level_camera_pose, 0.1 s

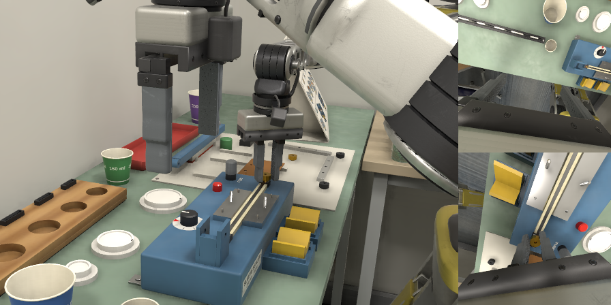R 85 355 933, 0 100 0, -96 0 -29, 21. L -34 149 477, 0 100 0, 31 0 95, 110. Base. Camera 1261, 1 32 95, 100 -4 0
R521589483500600500404500471021 L492537369500600500531500595110 B500500500

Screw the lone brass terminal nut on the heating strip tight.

R521589483500600500400500501018
